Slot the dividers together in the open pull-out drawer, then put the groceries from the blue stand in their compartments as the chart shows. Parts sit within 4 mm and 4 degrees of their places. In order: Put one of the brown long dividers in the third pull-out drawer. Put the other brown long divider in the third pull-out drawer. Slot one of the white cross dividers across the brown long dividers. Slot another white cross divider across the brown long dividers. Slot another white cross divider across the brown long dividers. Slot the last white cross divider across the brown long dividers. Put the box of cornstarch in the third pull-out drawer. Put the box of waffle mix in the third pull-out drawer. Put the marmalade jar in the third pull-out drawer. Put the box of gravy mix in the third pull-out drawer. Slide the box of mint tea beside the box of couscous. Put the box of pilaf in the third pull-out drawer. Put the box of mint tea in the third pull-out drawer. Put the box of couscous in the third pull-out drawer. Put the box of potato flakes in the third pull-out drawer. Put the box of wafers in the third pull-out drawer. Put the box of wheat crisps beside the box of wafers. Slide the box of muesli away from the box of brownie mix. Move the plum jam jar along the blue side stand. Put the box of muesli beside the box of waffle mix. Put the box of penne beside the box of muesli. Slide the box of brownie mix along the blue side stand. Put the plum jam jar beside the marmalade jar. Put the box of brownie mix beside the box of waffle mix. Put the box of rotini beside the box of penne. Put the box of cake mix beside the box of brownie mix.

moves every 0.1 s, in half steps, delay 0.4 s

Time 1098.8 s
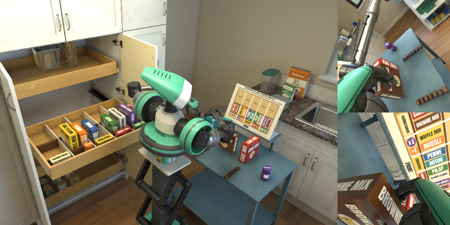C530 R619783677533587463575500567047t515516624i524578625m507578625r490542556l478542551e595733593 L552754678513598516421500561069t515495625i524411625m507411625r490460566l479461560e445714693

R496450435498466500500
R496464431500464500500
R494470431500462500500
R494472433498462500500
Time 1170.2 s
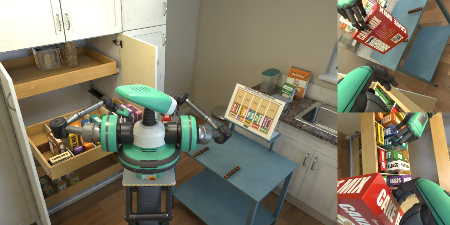C530 R504740653506587549401500511047t515515624i524576625m506576625r490543556l478542551e590738595 L433754641495598520403500477061t515491625i524415626m506415625r490460566l478461560e356717567

B497515527
B496520538
B494526549
Rt503544485 B492531559
B490535566
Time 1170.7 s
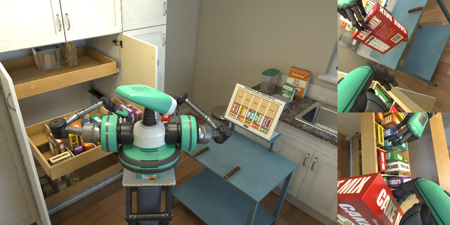C530 R502740654504587549400500509047t515515624i524576625m506576625r490543556l478542551e587738597 L430753640494598520403499475061t515491625i524415626m506415625r490460566l478461560e354717564

B489538573
B489541578
B488543582
B488544584
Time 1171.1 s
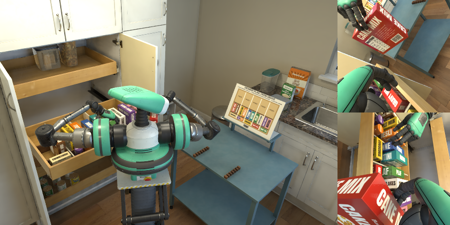C530 R477740652498587549400500496047t515515624i524576625m506576625r490543556l478542551e570738607 L408754630492598519407500462061t515491625i524415626m506415625r490460566l478461560e343717544

B488544584
B488543582
B488541578
B489538573
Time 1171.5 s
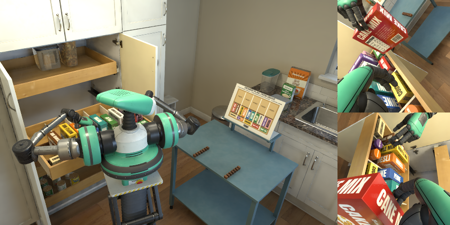C530 R439740643487587548403500474047t515515624i524576625m506576625r490543556l478542551e539738619 L376754605488598517418500443061t515491625i524415626m506415625r490460566l478461560e331717508

B491534567
B492530559
B494526549
B495521539
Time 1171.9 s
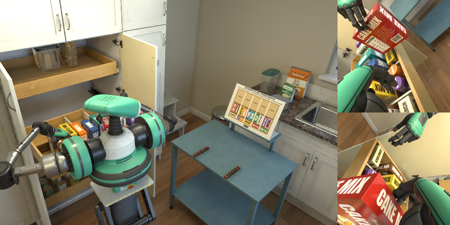C530 R400740623477587544412500453047t515515624i524576625m506576625r490543556l478542551e504738624 L348754572485598514433500426061t515491625i524415626m506415625r490460566l478461560e327717467

B497515528
B498508516
hold
Rt502544485
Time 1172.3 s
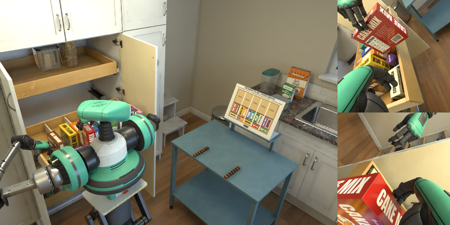C530 R376740603470587539421500438047t515515624i524576625m506576625r490543556l478542551e478738622 L333754545483598511447500415061t515491625i524415626m506415625r490460566l478461560e331717437

hold
hold
hold
hold
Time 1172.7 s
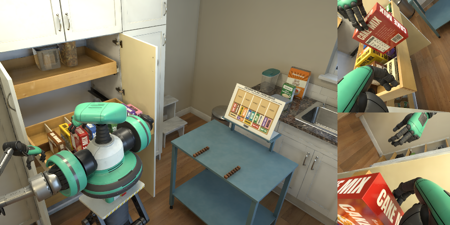C530 R369740596468587537425500434047t515515624i524576625m506576625r490543556l478542551e470738620 L330754535482598510452500412061t515491625i524415626m506415625r490460566l478461560e333717428

hold
hold
hold
hold
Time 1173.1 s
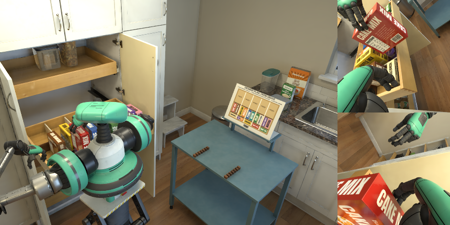C530 R370740597468587537425500434047t514515624i524576625m506577625r490543556l478542551e470738620 L330754536482598510452500412061t515491625i524415626m506415625r490460566l478461560e333717428

R500468498
R500436498
R494408499
R480406502
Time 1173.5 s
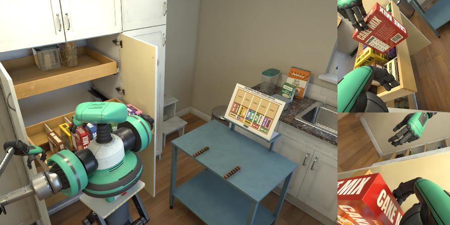C530 R370740597468587537425500434047t514515624i524576625m506577625r490543556l478542551e470738620 L330754536482598510452500412061t515491625i524415626m506415625r490460566l478461560e333717428

R445428508
R414462514
R393486518500498500500
R389494519
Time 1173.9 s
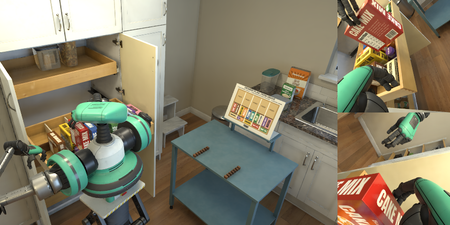C530 R369730597468587537425500434047t514515624i524576625m506577625r490543556l478542551e464734622 L330754536482598510452500412061t515491625i524415626m506415625r490460566l478461560e333717428

R389496519500500502500
R391494519500500502500
R391494517
R391496517500498504500
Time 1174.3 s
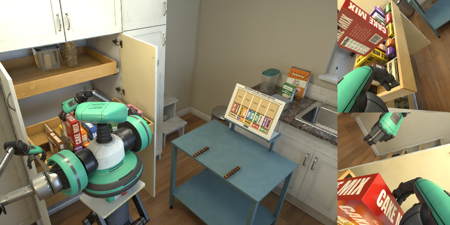C530 R351720601468587537425501434047t514515624i524576625m506577625r490543556l478542551e442728620 L330754536482598510452500412061t515491625i524415626m506415625r490460566l478461560e333717429

R391498517
R395506518
R416536514500500502500
R445570510
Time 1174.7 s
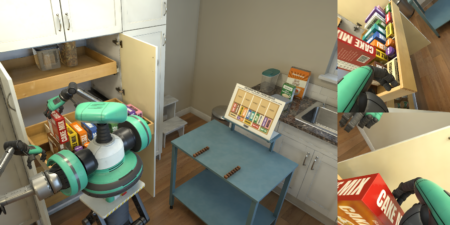C530 R328720605468588536425501434047t514515624i524576625m506577625r490543556l478542551e425722614 L330754536482598510452500412061t515491625i524415626m506415625r490460566l478461560e333717429

R473594507
R494600503
R502586502
R502562500
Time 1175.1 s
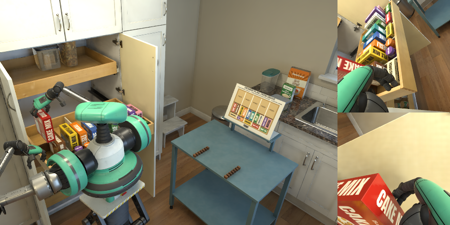C530 R310723608468588536426500433047t514515624i523576625m506577625r490543556l478542551e415718607 L330754536482598510452500412061t515491625i524415626m506415625r490460566l478461560e333717429

R500530498
Rt505544485m499477491
hold
hold
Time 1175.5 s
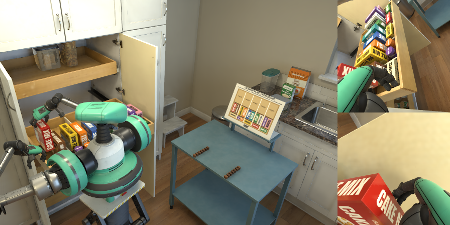C530 R307743609467587536425500433047t514515624i523576625m506577625r490543556l478542551e417727606 L330754536482598510452500412061t515491625i524415626m506415625r490460566l478461560e333717428

R506506501
R506518501
R506532499
R502540498498500500500
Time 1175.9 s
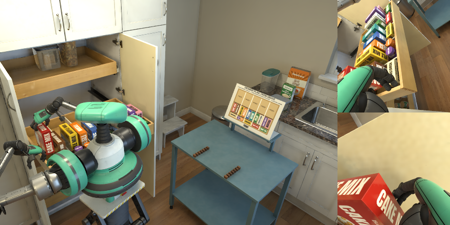C530 R307747609467587536426499433047t515515624i523576625m506576625r490543556l478542551e417729606 L330754536482598510452500412061t515491625i524415626m506415625r490460566l478461560e333717428

R502556498
R500566498
R500568500
R500558500
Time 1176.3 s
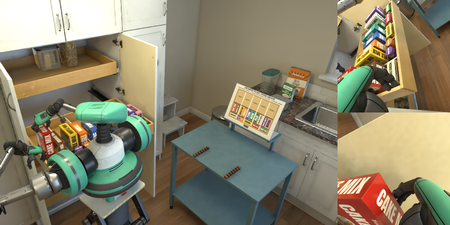C530 R308751609467587536426500433047t515515624i523576625m506576625r490543556l478542551e419732606 L330754536482598510452500412061t515491625i524415626m506415625r490460566l478461560e333717428

R500548498
R500534498
R502516498
hold
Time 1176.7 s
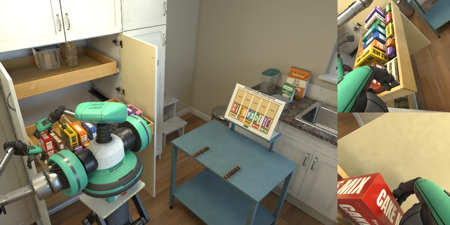C530 R307766609467588535426499433047t515515624i523576625m506576625r490543556l478542551e421739604 L330754536482598510452500412061t515491625i524415626m506415625r490460566l478461560e333717428

hold
hold
R500502500t501524496i499488498m500488497
Rt501500500i500499500m500499500
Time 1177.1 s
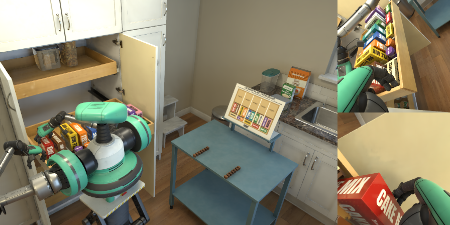C530 R307772609467588535426499433047t515515624i523576625m506576625r490543556l478542551e421741603 L330754536482598510452500412061t515491625i524415626m506415625r490460566l478461560e333717428

Rt500499500i500501500m500501500
Rt500499500i500502500m500502500
Ri500502500m500502500
Rt500499500i500502500m500502500
R502500500t500493499i500508500m500508500r500498503l500498503
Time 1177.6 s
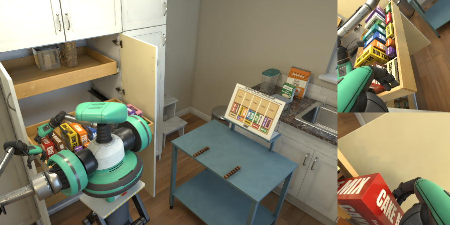C530 R307772609467588535426499433049t515513625i523577625m506577625r490543556l478542551e421741603 L330754536482598510452500412061t515491625i524415626m506415625r490460566l478461560e333717428

Rt500495500i500510500m500510500r500497504l500499503
Rt500498500i500507500r500498506l501498506
Ri500500499m500501500r500499503l501499503
Ri500496500m500496500r500500502
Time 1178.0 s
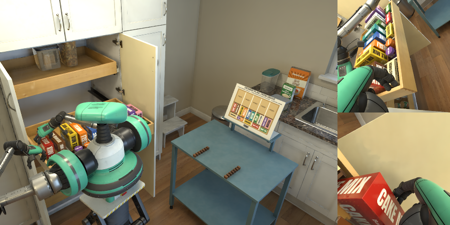C530 R307772609467588535426499433055t515511625i523581626m506581625r490543556l478542551e421741603 L330754536482598510452500412061t515491625i524415626m506415625r490460566l478461560e333717428

Rt500501500r500500502l500500502
Rt500501500
Rr500500502
Rr500500502l500500502
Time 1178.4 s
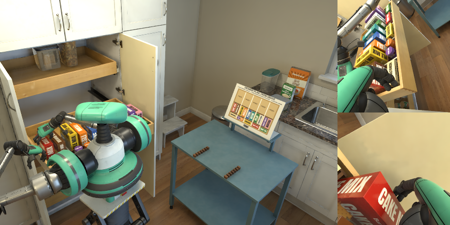C530 R308772609467588535426499433065t515508624i523587625m506587625r490540562l478540556e421741603 L330754536482598510452500412061t515491625i524415626m506415625r490460566l478461560e333717428

Rr500500502
R500488500 L498496500500496498500
R500466500r500500501l501499501 L496492500499488494500
R506440499e500474514 L492486501495480487500
R514422500498502498500e504468521 L488482501494472483500
R540428501495506495500 L486480500494470483500
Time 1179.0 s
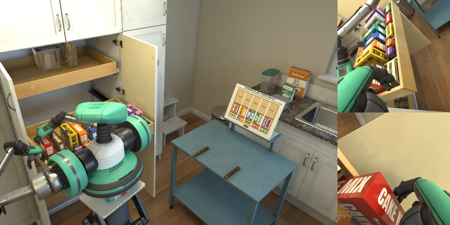C530 R308772609467588535426499433062t515508624i523585626m506585625r490540565l478540559e421741603 L330754536482598510452500412061t515491625i524415626m506415625r490460566l478461560e333717428

R574452501489510493500 L488482501496470483500
R601474500483512490500 L490482501496472485500
R611484499481514488500 L494486501495478487500
R611486499482516486500 L496490502497486494500
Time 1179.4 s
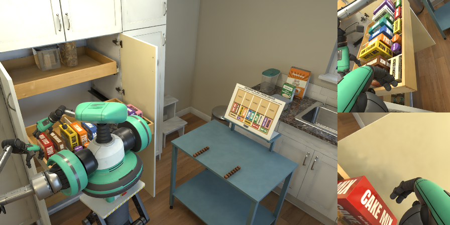C530 R309760609468588535425499434062t515508624i523585626m506585625r490540566l479539560e421737606 L328751536490599504466501406061t515491625i524415626m506415625r490460566l478461560e332716429

R609488499482516486500
R609488499482516486500
R611488499482514486500
R611488499482514486500
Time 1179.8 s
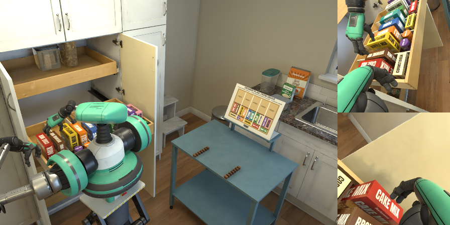C530 R330754608476593527419497441062t515508624i523585626m506585625r490540566l479539560e434739613 L327748536500600500483500401061t515491625i524415626m506415625r490460566l478461560e332716430

R611488499482516486500
R609488499482516486500
R607488498482514486500
R595490499483512488500
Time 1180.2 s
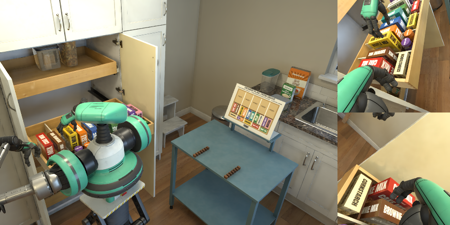C530 R352751607487598517413497450062t515508624i523585626m506585625r490540566l479539560e450741618 L326748536500600500485500401061t515491625i524415626m506415625r490460566l478461560e332716430

R575492499485510490500e572476500
R549494498491506493500
hold
hold
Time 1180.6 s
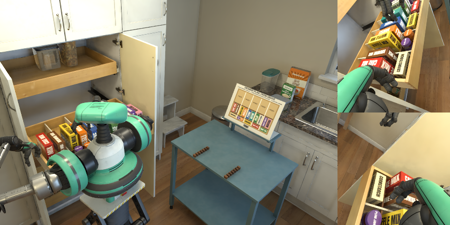C530 R374749606496600506408499460062t515508624i523585626m506585625r490540566l479539560e468739620 L326748536500600500485500401061t515491625i524415626m506415625r490460566l478461560e332716430

hold
hold
hold
R474502501504496502500
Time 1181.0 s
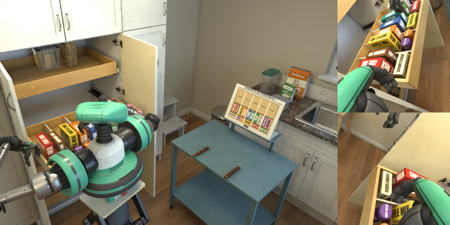C530 R383748605500600501407500464062t515508624i523585626m506585625r490540566l479539560e479735620 L326748536500600500485500401061t515491625i524415626m506415625r490460566l478461560e332716430

R443504501509492507500
R413504502513490510500
R399506502517488512500
R391506501519486512500
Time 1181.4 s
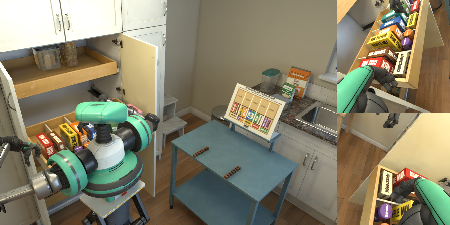C530 R381748606500600501407500463062t515508624i523585626m506585625r490540566l479539560e477736620 L326748536499600500484500401061t515491625i524415626m506415625r490460566l478461560e332716430

R391506501519486512500
R391506501518486514500
R393506502520486514500
R391506501520486514500
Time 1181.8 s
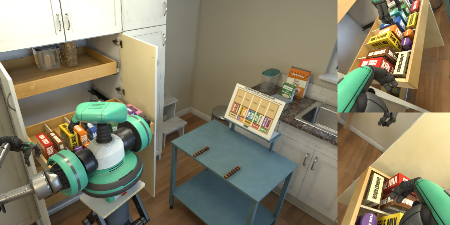C530 R364749607493599510410499456062t515508624i523585626m506585625r490540566l479539560e464739620 L326748536499600500485500401061t515491625i524415626m506415625r490460566l478461560e332716430

R391506501518486514500
R391508501518486514500
R391508501518486514500
R395512502518486514500
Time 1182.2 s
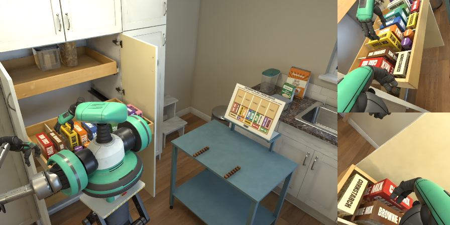C530 R342751608484596522415498447062t515508624i523585626m506585625r490540566l479539560e446739617 L326748536499600500484500401061t515491625i524415626m506415625r490460566l478461560e332716430

R405518501516486514500
R436532501513490510500
R466538502507496507500
R490530503
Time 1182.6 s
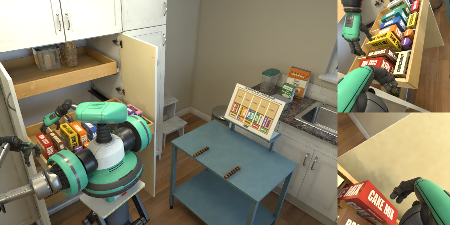C530 R319752609474591532421499438062t515508624i523585626m506585625r490540566l479539560e429736611 L326748536499600500485500401061t515491625i524415626m506415625r490460566l478461560e332716430

R498512502
hold
hold
hold
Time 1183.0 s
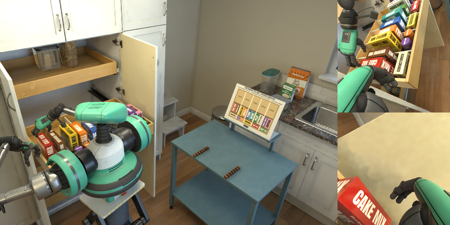C530 R307759609467587537425500434062t515508624i523585626m506585625r490540566l479539560e420735605 L326748536500600500484500401061t515491625i524415626m506415625r490460566l478461560e332716430

hold
R500500500
hold
hold
R500518500502498500500
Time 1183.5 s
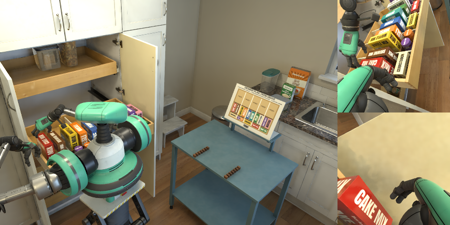C530 R307759609467587537425499434062t515508624i523585626m506585625r490540566l479539560e420736605 L326748536500600500485500401061t515491625i524415626m506415625r490460566l478461560e332716430

R498538498
R498548498
R498542500
R500538500
R502534500
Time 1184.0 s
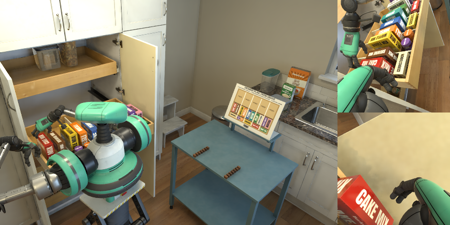C530 R307763609466587537425500433062t515508624i523585626m506585625r490540566l479539560e420737605 L326748536500600500485500401061t515491625i524415626m506415625r490460566l478461560e332716430

R502520500
hold
hold
Rt500503500i500498500m500497500
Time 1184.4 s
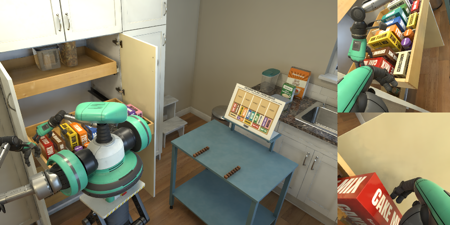C530 R307770609466587537425500433062t515508624i523585626m506585625r490540566l479539560e421740604 L326748536500600500485500401061t515491625i524415626m506415625r490460566l478461560e332716430

Rt500505500i500496500m500495500
Ri500496500m500495500
Rt500504500i500495500m500495500
Rt500504500i500495500m500495500
Rt500499500i500495500m500499500
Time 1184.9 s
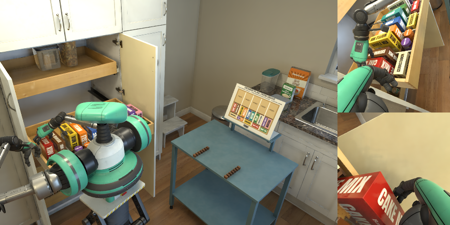C530 R307772609466586537425500433059t515510624i523584626m506583625r490540566l479539560e421741603 L326748536500600500485500401061t515491625i524415626m506415625r490460566l478461560e332716430

Rt500508499m500496499l500500499
Rt502526495i499489498m500489497r500500497l500500498
Rt504541488i498482496m499481494l501500497
Rt504543486i498479495m499479493r500500497
Rt504544485i498477495m499477493r500500497l501501497
Rr500500497
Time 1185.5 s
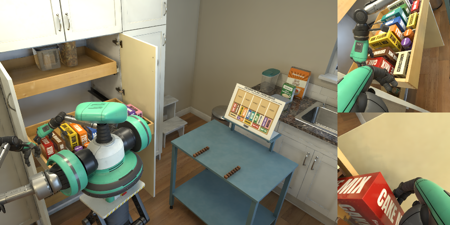C530 R307772609466586537425500433052t515512624i524578626m506579625r490540566l479539560e421741603 L326748535500600500485500401061t515491625i524415626m506415625r490460566l478461560e332716430

Rr500500497l500500498
Rr500500497l500500498
hold
Rr500501497l500501498
hold
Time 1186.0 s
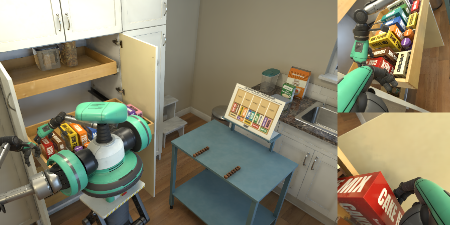C530 R307772609466586537425500433047t515516624i523577625m506577625r490540561l479540555e421741603 L326748536500600500484500401061t515491625i524415626m506415625r490460566l478461560e332716430

hold
Rr499501499l500501499
R500496502
R500494504500498500500
R499498506r500502499l500501499
R500502504
R502504500
hold
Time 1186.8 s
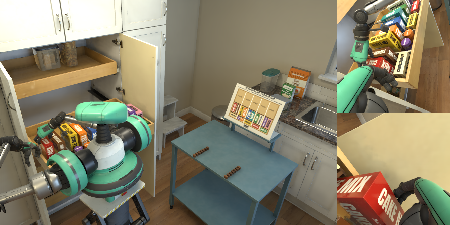C530 R307772609466586537425500433047t515516624i523577625m506577625r490541557l478541552e421741603 L326748536500600500485500401061t515491625i524415626m506415625r490460566l478461560e332716430

hold
Rt503534491i499482497m500483495
Rt501512499i500494500m500494499
Rt500499500i500501500m500501500
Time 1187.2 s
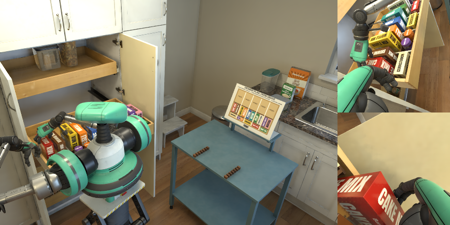C530 R307772610466586537426500433047t515516624i523578625m506577625r490543556l478542551e421740603 L326748536500600500485500401061t515491625i524415626m506415625r490460566l478461560e332716430

Rt500499500i500501500m500501500
Rt500499500i500502500m500501500
Rt500499500i500502500m500501500
R500500502t501494500i500505500m500505500r500499501l500499501
Rt501493500i500507500m500508500r500499502
Rt500496500i500505500r500498506l501498505
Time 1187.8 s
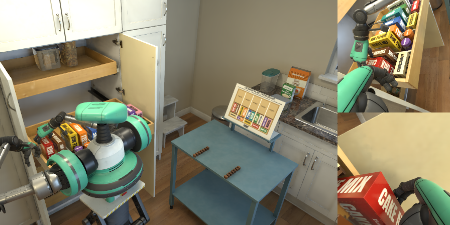C530 R307773610466586537426500433052t514513624i523580626m506580626r490543556l478542551e421741603 L326748535500600500485500401061t515491625i524415626m506415625r490460566l478461560e332716430

Ri500501500m500502500r500499504l501499503
Rt500501500i500498500m500498500r500499507l501499506
hold
Rl500499504
